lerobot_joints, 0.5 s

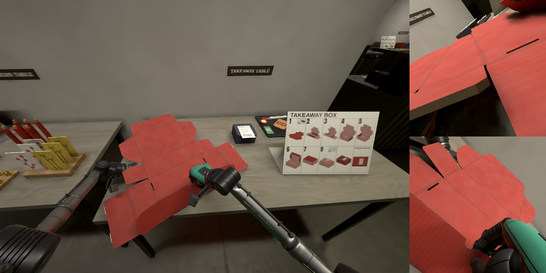R joints 14 19 -37 111 14 -61 10, 454 -8 842, 15 8 -99, 82 54 17, 0, tips 15 47 119, 21 59 125, 4 58 125, -13 59 122, -28 64 109. L joints 41 25 -26 40 97 -60 -91, 578 223 746, 15 -29 -95, -46 83 -32, 30, tips 56 -104 75, 27 -143 97, 4 -153 102, -18 -145 97, -40 -124 85. Torso joints 300. Base. Head -5 35. Camera 117 -8 1367, 77 -7 -63, -9 -100 1
{"right_j1.pos": 14.2, "right_j2.pos": 19.4, "right_j3.pos": -36.9, "right_j4.pos": 111.4, "right_j5.pos": 14.0, "right_j6.pos": -61.0, "right_j7.pos": 10.1, "right_grip.pos": 0, "right_thumb_x.pos": 15.2, "right_thumb_y.pos": 46.6, "right_thumb_z.pos": 119.2, "right_index_x.pos": 21.4, "right_index_y.pos": 59.2, "right_index_z.pos": 124.6, "right_middle_x.pos": 4.2, "right_middle_y.pos": 58.1, "right_middle_z.pos": 125.0, "right_ring_x.pos": -12.8, "right_ring_y.pos": 59.3, "right_ring_z.pos": 121.7, "right_little_x.pos": -28.1, "right_little_y.pos": 64.3, "right_little_z.pos": 109.4, "left_j1.pos": 40.6, "left_j2.pos": 25.2, "left_j3.pos": -26.3, "left_j4.pos": 40.1, "left_j5.pos": 97.2, "left_j6.pos": -60.0, "left_j7.pos": -91.4, "left_grip.pos": 31, "left_thumb_x.pos": 55.8, "left_thumb_y.pos": -103.6, "left_thumb_z.pos": 74.5, "left_index_x.pos": 26.8, "left_index_y.pos": -143.5, "left_index_z.pos": 96.8, "left_middle_x.pos": 4.1, "left_middle_y.pos": -153.3, "left_middle_z.pos": 101.8, "left_ring_x.pos": -17.5, "left_ring_y.pos": -144.9, "left_ring_z.pos": 97.4, "left_little_x.pos": -39.6, "left_little_y.pos": -123.7, "left_little_z.pos": 84.6, "t1.pos": 299.8, "forward.pos": 0.0, "left.pos": 0.0, "turn_left.pos": 0.0, "pan.pos": -4.9, "tilt.pos": 35.1}

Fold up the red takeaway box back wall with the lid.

{"right_j1.pos": 13.6, "right_j2.pos": 19.9, "right_j3.pos": -36.7, "right_j4.pos": 111.5, "right_j5.pos": 14.2, "right_j6.pos": -60.1, "right_j7.pos": 9.9, "right_grip.pos": 0, "right_thumb_x.pos": 19.6, "right_thumb_y.pos": 70.4, "right_thumb_z.pos": 106.0, "right_index_x.pos": 20.2, "right_index_y.pos": 41.0, "right_index_z.pos": 117.3, "right_middle_x.pos": 4.5, "right_middle_y.pos": 48.9, "right_middle_z.pos": 120.2, "right_ring_x.pos": -12.0, "right_ring_y.pos": 54.3, "right_ring_z.pos": 119.5, "right_little_x.pos": -27.8, "right_little_y.pos": 60.4, "right_little_z.pos": 108.6, "left_j1.pos": 40.6, "left_j2.pos": 25.2, "left_j3.pos": -26.5, "left_j4.pos": 40.3, "left_j5.pos": 96.9, "left_j6.pos": -59.6, "left_j7.pos": -91.1, "left_grip.pos": 31, "left_thumb_x.pos": 55.9, "left_thumb_y.pos": -103.5, "left_thumb_z.pos": 74.5, "left_index_x.pos": 26.5, "left_index_y.pos": -143.3, "left_index_z.pos": 96.3, "left_middle_x.pos": 4.1, "left_middle_y.pos": -153.1, "left_middle_z.pos": 102.3, "left_ring_x.pos": -17.6, "left_ring_y.pos": -145.1, "left_ring_z.pos": 97.2, "left_little_x.pos": -39.7, "left_little_y.pos": -124.3, "left_little_z.pos": 84.2, "t1.pos": 299.7, "forward.pos": 0.2, "left.pos": 0.1, "turn_left.pos": 0.0, "pan.pos": -4.9, "tilt.pos": 35.1}
